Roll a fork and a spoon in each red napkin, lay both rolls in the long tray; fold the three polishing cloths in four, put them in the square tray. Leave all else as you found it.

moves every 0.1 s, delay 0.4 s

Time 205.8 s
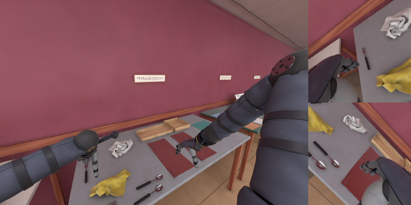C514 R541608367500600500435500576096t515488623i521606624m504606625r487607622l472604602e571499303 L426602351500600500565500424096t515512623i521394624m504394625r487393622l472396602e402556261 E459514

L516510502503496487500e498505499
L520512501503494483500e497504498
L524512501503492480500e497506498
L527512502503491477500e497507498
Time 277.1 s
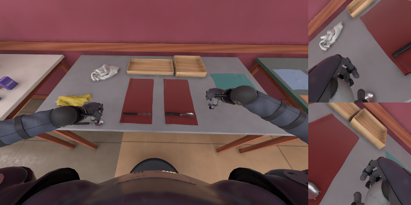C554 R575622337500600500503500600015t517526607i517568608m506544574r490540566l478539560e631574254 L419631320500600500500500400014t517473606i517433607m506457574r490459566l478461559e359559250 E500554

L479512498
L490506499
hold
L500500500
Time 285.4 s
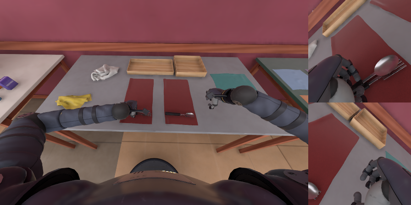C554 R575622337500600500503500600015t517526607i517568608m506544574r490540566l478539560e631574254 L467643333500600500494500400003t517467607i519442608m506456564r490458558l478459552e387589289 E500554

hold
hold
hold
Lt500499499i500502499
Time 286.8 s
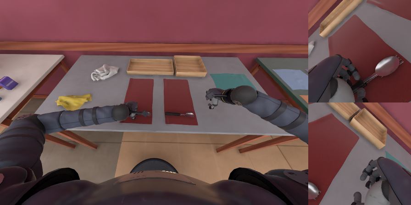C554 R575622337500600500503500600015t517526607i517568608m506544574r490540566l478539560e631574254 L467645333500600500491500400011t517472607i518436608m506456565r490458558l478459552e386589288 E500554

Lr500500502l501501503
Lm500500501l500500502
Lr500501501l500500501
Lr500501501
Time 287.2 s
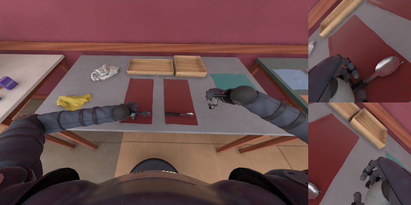C554 R575622337500600500503500600015t517526607i517568608m506544574r490540566l478539560e631574254 L467645333500600500491500400014t517474607i517433608m506457573r490459563l478460557e386589288 E500554

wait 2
L499493500
L498485499
L494480497500501500500
L490478495500503500500
L486478493500504500500
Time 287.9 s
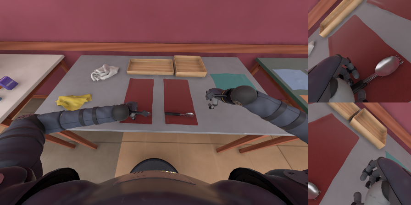C554 R575622337500600500503500600015t517526607i517568608m506544574r490540566l478539560e631574254 L467645333500600500491500400014t517474607i517433608m506457574r490460566l479461560e386589288 E500554

L485481491500505500500e482480490
L488486493500504500500
L492491496499503500500
L496495498
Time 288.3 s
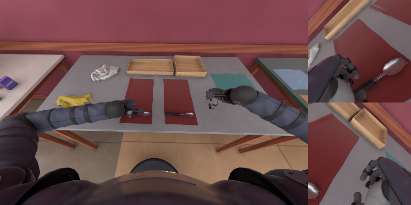C554 R575622337500600500503500600015t517526607i517568608m506544574r490540566l478539560e631574254 L464636331500600501489501401014t517474607i517433608m506457574r490460566l479461560e383585287 E500554

L499498500500500500500
L500500500
hold
hold
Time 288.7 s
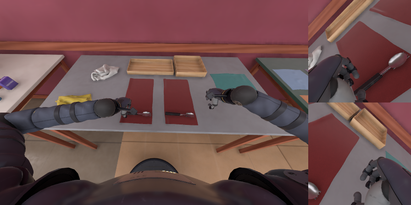C554 R575622337500600500503500600015t517526607i517568608m506544574r490540566l478539560e631574254 L459630329500600500483500401014t517474607i517433608m506457574r490460566l479461560e377579283 E500554

Lt500502504i499496506m500500505r500500501
Lt501512513i499484515m499497521r500502512l501502505
Lt500526517i501471516m498475542r498488540l501500525
Lt500531511i503469507m498451542r496454553l497476545
Lt499524503i505481501m499443526r496436539l492441538
Lt498512499i503492499m500467509r499448513l492439515
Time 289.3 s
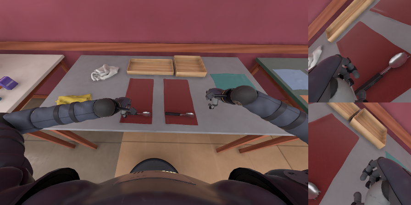C554 R575622337500600500503500600015t517526607i517568608m506544574r490540566l478539560e631574254 L459630329500600500483500401017t517476610i517430613m506457578r490460567l479461560e376578283 E500554

Lt498505499m500482501r501479499l496464497
Lm500493499r501491498l500486494
Ll501494497
Rt500499501i500502503m500500501
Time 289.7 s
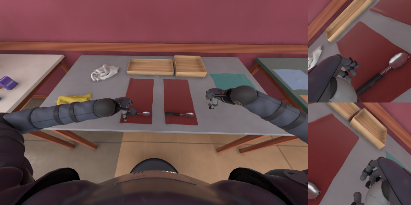C554 R575622337500600500503500600015t517526607i517568608m506544574r490540566l478539560e631574254 L459630329500600500483500401095t517509624i520395624m504404626r486408624l473420610e376578283 E500554

Rt501493510i499510512m499501514r500500504l501499501 Ll500498499
Rt502479517i501524517m498512534r499503528l502498516
Rt501470515i502531512m498542546r497531552l499512540
Rt500472506i505524504m499553534r498562547l493544545
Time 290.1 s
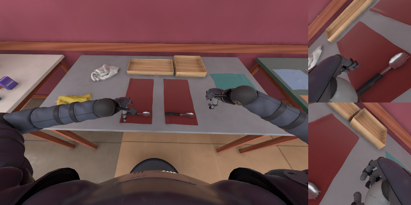C554 R575622337500600500503500600015t517526607i517568608m506544574r490540566l478539560e631574254 L459630329500600500483500401096t515512623i521395624m504394625r487393622l472397603e376578283 E500554

Rt496483499m500545515r499561523l492563524
Ri502503499m500525501r500534503l493547503
Rm500511499r500513498l499523494
Rt499501500i500499500m500501499r500502499l501503499 Lm500502500r500501500l500501500
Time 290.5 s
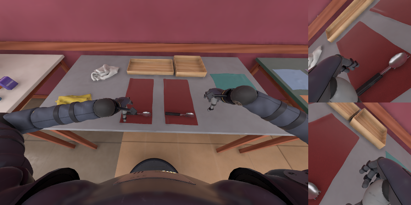C554 R575622337500600500503500600070t519499625i518599626m504569619r488555611l479543592e631574254 L459630329500600500483500401096t515512623i521395624m504393625r487393622l472396602e376578283 E500554

R493500498500499501500t500510501i500492500m500490500r500491499l502492504 L499500499t500492501i500509501m500510500r500509500l500507504
R483501496t500515501i500491500m500488500r500488500l501490504 L497501498500500499500t500489501i500511501m500513500r500512500l500508504
R472502495500498501500t500514500i500491499m500488500r500488500l500491503 L496501497501501498500t500487500i500513500m500513500r500512500
R463503494501498501500t500512500i500491499m500488500r500487500l500489501 L495501497501501497500t500488500i500511500m500513500r500512500l500507503
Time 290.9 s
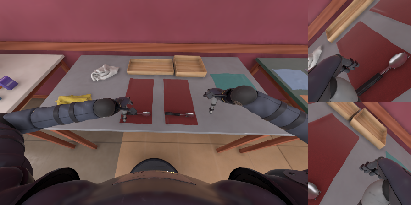C554 R575622337500600500503500600096t515489623i521603625m504605625r488605622l471601604e631574254 L459630329500600500483500401096t515512623i521395624m504393625r487393622l472396602e376578283 E500554

R458503492501498501500t500513500i500489500m500488500r500488500l500486501 L494501496501501497500t500487500i500512500m500512500r500512500l500509503
R458503492501498502500t500514500i500488500m500488500r500488500l500488500 L494502496501501497500t500487500i500512500m500512500r500512500l500516502
R458503492501497502500t500511500i500488500m500488500r500488500l500495500 L495502496501501497500t500488500i500512500m500512500r500512500l500515501
R458502492t500509500i500488500m500489500r500489500l500495500e476524523 L495501495501500497500t500490500i500512500m500512500r500512500l500512500
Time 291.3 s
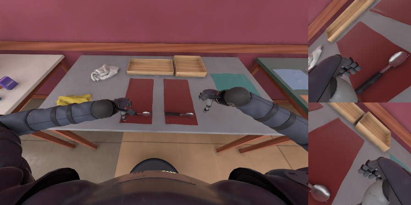C554 R565622335499600501501499600071t515505624i521591625m504591625r488592622l472589609e629578257 L458631328502600501482501402075t515499624i521409625m504408625r487407622l472404606e375578281 E500554

R459503492500498501500t500501500i500498500m500499500r500495500l500498500e473523523 L494501496502500497500t500491500i500505500m500505500r500505500l500505500
R458503492501497501500t501508498i500496499m500498499r500496500l500497500e471524521 L495502496502501497500t500498500i501504500m500504500r500505500l500505500
R458503492501497502500t500499500i500499500m500499500r500498500 L495502495501501497500t500498500
R458502492501498502500t500505499i500495500m500497500 L494502495501501497500i500502500m500501500r500503500
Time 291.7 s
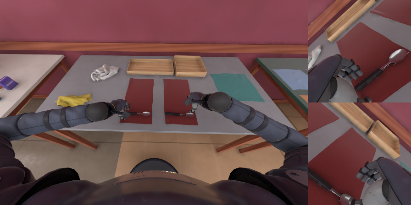C554 R546624332496600502497498600041t515520624i521576625m504575625r488575622l472576609e620591266 L456631326506600502481503402044t515483624i520424625m504424625r487423622l472422609e371576276 E500554

R459503492500498501500t499500501i500498501m500497501 L495504496501501497500t500493499i500504499m500501500
R459503492500497501500t500504500i500498500m500499500 L495506496t500498500i500502500
R458503492501497502500t501511498i500495499m500497499 L496507496500500498500t500493498i500504499m500503499
R459504492501498502500t500499500i500501500m500499500e465512513 L496507496501500498500t500501500i500498500m500501500
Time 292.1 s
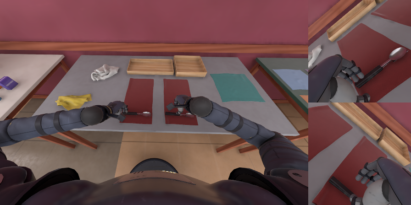C554 R528625328494600503494497600033t515524624i521571625m504572625r488570622l472572609e607602275 L453632324511599504481507402033t515478624i521430625m504430625r487429622l472428609e368575270 E500554

R460507492501498502500i500502500e468510510 L497507497
R462512491502497503500e472512503 L498508497m500499501
R464519490502497504500m500501500e478513496 L499508498t500502501
R468524491502497504500 L499508498
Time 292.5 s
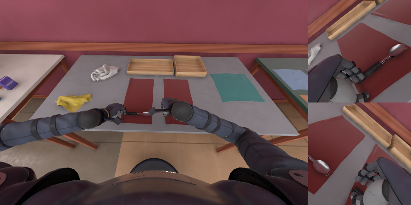C554 R509626325491600504490495599021t516531623i521566625m504569625r488570622l472572609e591610283 L452635322514599505480508402025t515472623i521434625m504432625r487430622l472428609e366574266 E500554

R477523493501498503500 L500507498
R488519496 L500505499
R496512499
R500505500
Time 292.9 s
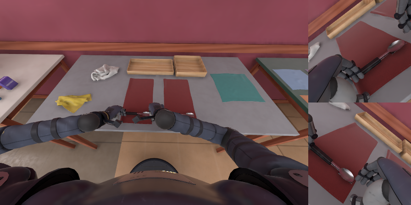C554 R492633321487599506486492599029t515525624i521569625m504569625r488570622l472572609e578615285 L451638321515599506480509402030t515476624i521431625m504431626r487430622l472428609e365574264 E500554

hold
hold
R500500500
R500502500 L500502500
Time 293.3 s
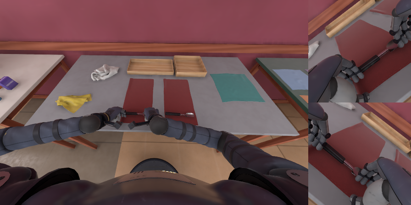C554 R487640320485599506485492599030t515525624i521569625m504570625r488570622l472572609e575618281 L451640321515599506480509402030t515476625i521431625m504431626r487430622l472428609e366575264 E500554

R500503500 L500503500
R500504500 L500505501
R500506500 L500506502
R501505500 L500504501
R501503500 L500502500
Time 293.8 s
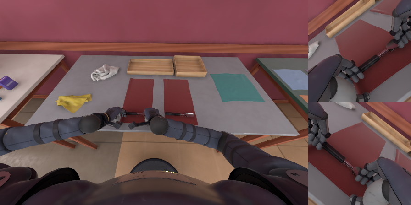C554 R487641320485599506485492599030t515525624i521569625m504570625r488570622l472572609e575619281 L451641321515599506480509402030t515476625i521431625m504431626r487430622l472428609e366575264 E500554

L500502500
hold
hold
R500500500
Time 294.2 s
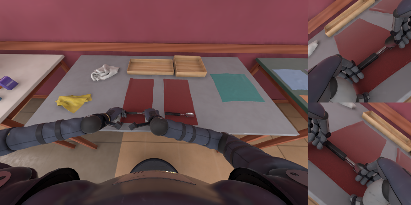C554 R487643320485599506485492599030t515525624i521569625m504570625r488570622l472572609e576619280 L450643321515599506480509402030t515476625i521431625m504431626r487430622l472428609e366576264 E500554

hold
R500502500 L501501500
R500503500 L500503500
R500502500
hold
L500502501
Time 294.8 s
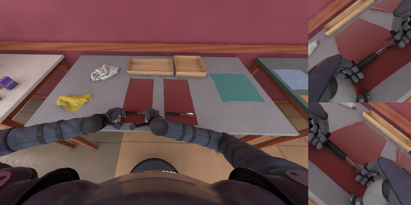C554 R487643320485599506485492599030t515525624i521569625m504570625r488570622l472572609e576619280 L450643321515599506480509402030t515476625i521431625m504431626r487430622l472428609e366576264 E500554

Rt500499501
Rt500503500i500497500m500496500r500496500l500496500 Lt500496500i500503501m500505500r500504500l501505500
R500501502t500504500i500496500m500495500r500495500l500495500 L500502502t500495500r500505500
R500502503t500505500i500496500m500495500r500495500l500495500 L500502503499500500500t500495500i500505500m500506500r500505500l500505500
R500501504t500504500i500496500m500495500r500495500l500495500 L499501504t500495500i500507500m500506500r500505500l500505500
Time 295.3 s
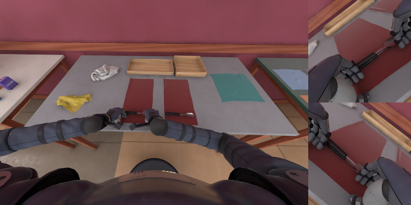C554 R487643320485599506485492599029t515525624i521569625m504570625r488570622l472572609e576619280 L451643322515599506480509402030t515476624i521431625m504431626r487430622l472428609e366577264 E500554

R500501504499500500500t500504500i500496500m500495500r500495500l500495500 L499501504t500495500i500507500m500506500r500505500l500505500
R500501504t500504500i500496500m500495500r500495500l500495500 L500501504t500495500i500506500m500506500r500505500l500505500
R500500503t500504500i500495500m500495500r500495500l500495500 L500500504499500500500t500495500i500507500m500506500r500505500l500505500
R500500502t500504500i500495500m500495500r500495500l500495500 Lt500495500i500507500m500506500r500505500l500505500
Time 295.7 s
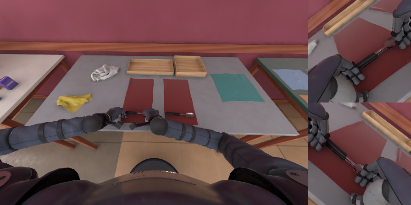C554 R487643320485599506485492599021t515529624i521565625m504564625r488565622l472567609e576619280 L451643322515599505480508402021t515472625i521435626m504437626r487435622l472434609e366577265 E500554

Rt500505500i500495500m500495500r500495500l500494500 Lt499495500i500507500m500506500r500505500l500505500
Rt499505500i500495500m500495500r500495500l500494500 Lt499495500i500507499m500506500r500506500l500505500
Rt499505500i500495500m500495500r500495500l501494500 Lt500494499i500507498m500506499r500506500l500506500
Rt500505500i500495500m500495500r500495500l501494500 Lt500493499m500505499r500506500l500506500
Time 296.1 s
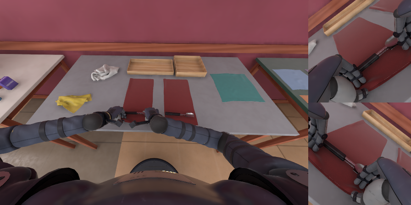C554 R487643322485599505485493599011t515533624i521560625m504558625r488558622l472560609e575619281 L451643324515599504480507402007t516466625i521443626m504445626r487442622l472441609e367577266 E500554

Rt500505500i500494500m500495500r500495500 Lt500493499r500505500l501505500
Rt500506500i500494499m500495500r500496500l500497500 Lt500495499i499502500m500502499
Rt500507499 Lt501491497i499504498m500504498
Rt500508499i500498499m500498499 Lt501488496i499506498
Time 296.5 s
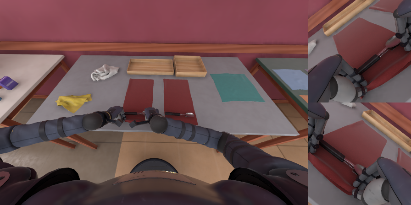C554 R487643322485599505485493599000t515538625i521554626m504552626r488552622l472553609e575619281 L451643324515599504480507402000t515462625i522451625m504451626r487449622l472447609e367576266 E500554

Rt500509497i500496499m500496498 Lm501505498
Rt501513495i500494498m500495497 Li499505498
Rt501514495m500494497
R501502500499500500500i499494498
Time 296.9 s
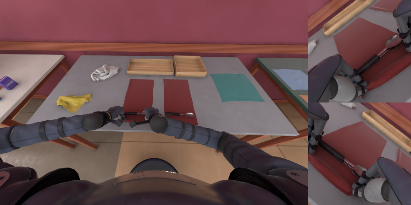C554 R487643322485599505485492599000t515540626i521549625m504550627r488547622l472549610e575619281 L451643324515599504480507402000t515462625i521452625m504451626r487453622l473451609e367576266 E500554

R501500501 L500499500499500500500
R501497501498500499500m501495498 L500497501
R500494501497500499500 L500494501498500500500
R499492501497500500500 L500492501497500501500
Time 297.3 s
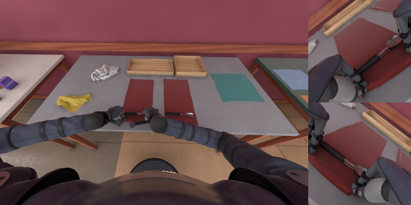C554 R487643322485599505485493599000t514542625i522549625m503549626r488547622l472549610e575619281 L451643324515599504480507402000t515461625i521452625m504451626r487453622l473451609e367576266 E500554

R500492501497500500500 L500492501497500501500
R500492501498500500500 L501492501497500500500
R500494501498500500500 L501494501498500500500
R500496500e499496506 L500496501499500501500
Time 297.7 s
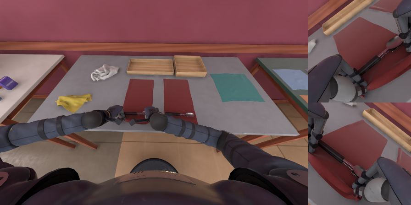C554 R487641322486599502485496599000t514543625i522550625m504547625r488547622l472549610e575618282 L451641324515599501480504402000t515461625i521452625m504451626r487453622l473451609e367576266 E500554

R500498500e499497505
hold
Rt501500500i499501500m500503500r500504500l500504500
hold
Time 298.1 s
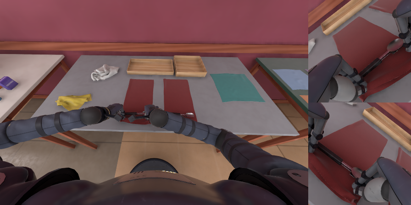C554 R487639322486599498485500599000t514543625i522550625m504547625r488547622l472549610e573617284 L451638324514599498480501402000t515460625i521452625m504451626r487453622l473451609e367574268 E500554

hold
R500500500t501504499i500497499
R500500499500500499500i500497499r500501500l500501500
R499501493503500498500t501496500i500504501m500507501r499507501l499507501
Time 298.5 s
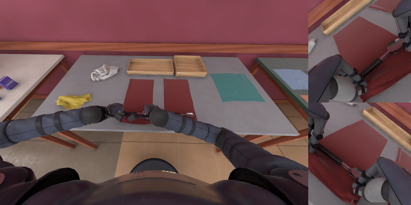C554 R487638322486599498485500599000t514542625i521551626m504549625r488549622l472551609e574616285 L451638324513599498480500402000t515460625i521451625m504451626r487453622l473451609e367574268 E500554

R497502489506500497500t501483500i501515501m499520502r500514500l499517501
R498501492t501478500i501522500m500520500r500523500l501518500
Rt500481499i499518499m501513498l501514499
Rt500489499i499511498m501509498l501509499
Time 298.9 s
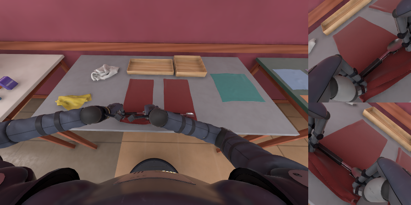C554 R487638322487599499485499599000t514543625i521552626m504550625r488552622l472553610e573616285 L451638324513599498480500402000t515460625i521451625m504451626r487453622l473451609e367574268 E500554

Ri499504499m500506500l500506499
hold
hold
R500502500
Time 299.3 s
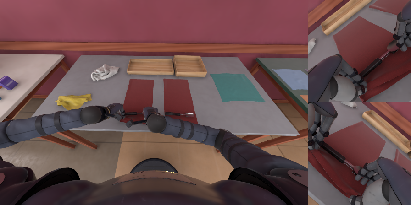C554 R487638319489599504485495599036t515521625i521573626m504571625r487574622l472573610e572618284 L451638324513599498480500402000t515460625i521451625m504451626r487453622l473451609e367574268 E500554

R500504500
R500506499
R500507499
R500508500
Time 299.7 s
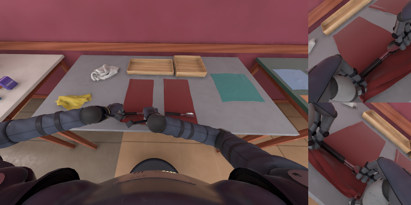C554 R487638319489599503485495599042t515518624i521576625m504576625r487576622l472578609e572618284 L451638324513599498480500402000t515460625i521451625m504451626r487453622l473451609e367574268 E500554

R500507500
R500505500
R500504500
hold
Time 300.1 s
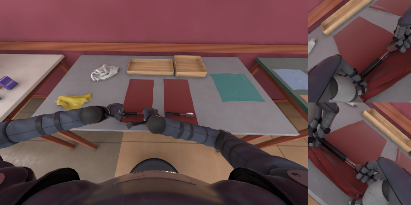C554 R486641319489599503485495599043t515518624i521576625m504576625r487576622l472578609e573618283 L451638324513599498480500402000t515460625i521451625m504451626r487453622l473451609e367574268 E500554

hold
hold
hold
Rt500502500i500498500m500497500r500497499l500497500
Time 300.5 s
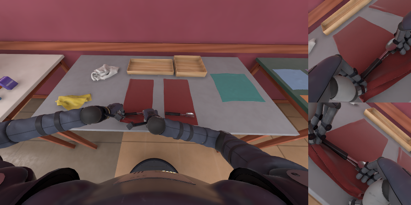C554 R486643319489599503485495599042t515518624i521576625m504576625r487576622l472578609e573619282 L451638324513599498480500402000t515460625i521451625m504451626r487453622l473451609e367574268 E500554

R501501501t500505500i500496500m500495500r500494499l500494500
Ri500496500m500495500
R500501502i500496500m500495500r500495500l500494500
Rt500504500i500496500m500495500r500496500l500495500
Ri500496500m500495500r500496500l500495500
Rt500504500i500496500m500494500r500496500l500495500
Rt500504500i500496500m500494500r500496500l501495500
